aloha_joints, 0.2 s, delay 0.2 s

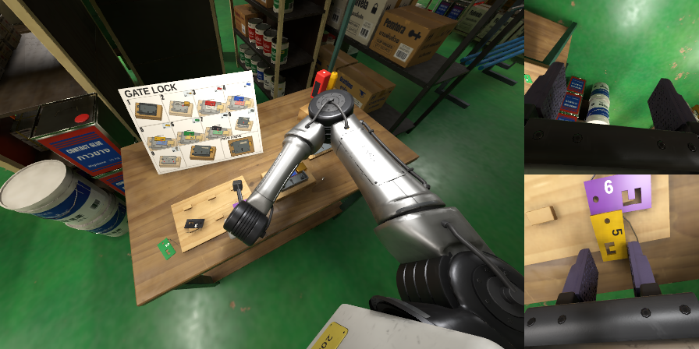R joints 88 31 -108 135 -120 88 123, 373 -103 43, 30 -9 -95, -26 -97 1, 37. L joints 137 5 51 116 35 91 41, 46 519 444, 0 0 -100, 0 100 0, 94. Torso joints 305. Base. Head -39 58. Camera 213 -44 580, 41 -34 -85, -64 -77 0
[2.385, 0.092, 0.893, 2.033, 0.615, 1.586, 0.712, 1.00, 1.541, 0.537, -1.884, 2.349, -2.097, 1.535, 2.141, 0.39, 0.305, 0.000, 0.000, 0.000, -0.689, 1.014]

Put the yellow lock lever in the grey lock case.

[2.385, 0.092, 0.893, 2.033, 0.615, 1.586, 0.712, 1.00, 1.523, 0.540, -1.896, 2.338, -2.123, 1.525, 2.133, 0.39, 0.306, 0.000, 0.000, 0.000, -0.689, 1.014]
